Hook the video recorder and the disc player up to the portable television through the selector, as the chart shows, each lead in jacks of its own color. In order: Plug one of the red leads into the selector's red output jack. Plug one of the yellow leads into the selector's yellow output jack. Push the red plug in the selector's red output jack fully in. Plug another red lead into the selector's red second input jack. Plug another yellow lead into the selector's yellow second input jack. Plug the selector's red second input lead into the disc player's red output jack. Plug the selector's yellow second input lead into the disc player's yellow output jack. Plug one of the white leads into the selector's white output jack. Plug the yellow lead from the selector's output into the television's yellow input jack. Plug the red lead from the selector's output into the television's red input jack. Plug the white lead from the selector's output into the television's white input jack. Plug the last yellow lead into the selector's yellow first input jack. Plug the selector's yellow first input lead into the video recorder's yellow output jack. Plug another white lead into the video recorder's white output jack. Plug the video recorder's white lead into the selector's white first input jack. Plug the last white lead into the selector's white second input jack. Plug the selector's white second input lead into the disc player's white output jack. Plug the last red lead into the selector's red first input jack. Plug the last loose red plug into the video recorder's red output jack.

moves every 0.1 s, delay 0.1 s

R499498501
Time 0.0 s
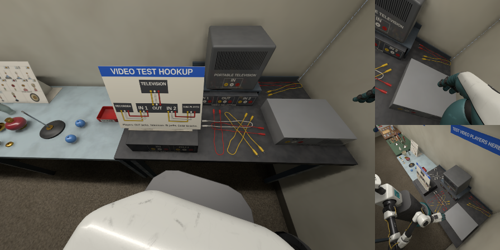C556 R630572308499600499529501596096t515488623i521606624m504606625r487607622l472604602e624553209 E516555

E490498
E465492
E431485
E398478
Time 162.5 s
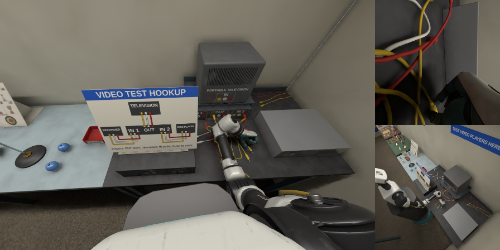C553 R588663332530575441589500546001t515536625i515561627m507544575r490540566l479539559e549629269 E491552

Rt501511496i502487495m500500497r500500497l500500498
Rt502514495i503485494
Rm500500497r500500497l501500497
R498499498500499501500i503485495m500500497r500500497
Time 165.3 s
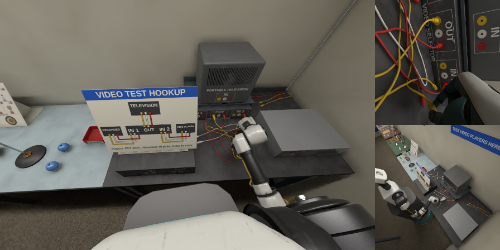C553 R586649354559578523463500593000t515537624i516558626m507545563r490543556l478542551e577627244 E491552

R494500509500479500500
R494500510500479501500
R493500512500479501500
R493501512500479500500
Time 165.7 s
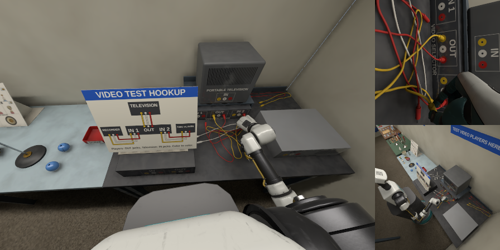C553 R584650359549578540437500578000t515537624i516558626m507545563r490543556l478542551e588621244 E491552

R492501512501479500500
R492501511501478500500
R493501511500478500500
R493502511500479500500
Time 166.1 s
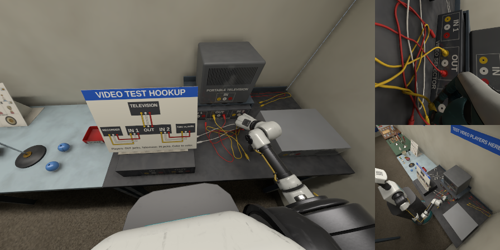C553 R581651364536577553417500556000t515537624i516558626m507545563r490543556l478542551e595615248 E491552

R493502511500479500500
R493503512500478500500
R494502513500478500500
R496502513500479501500
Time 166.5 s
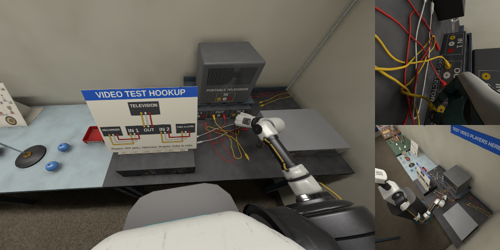C553 R578652369520577561404501530000t515537624i516558626m507545563r490543556l478542551e598611255 E491552

R498501512500481501500
R499501510500484500500
R499501507500487500500t502512496i502488496
R499500505500491500500t502508498i501492498
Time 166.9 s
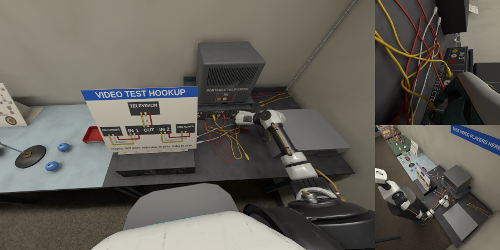C553 R576653374503577564400500504000t515537624i516558626m507545563r490543556l478542551e596610265 E491552

R500499502500495500500t502507498i501494498m500499501r500500501l501500501
Rm500499502
Rr500500502l501499501
Rl500499501
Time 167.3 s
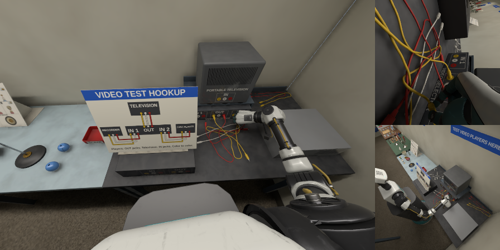C553 R576654375497577564400500495000t516537625i516558626m507544564r490542557l478542552e595609269 E491552

hold
R499498500
R499498501
R499497503
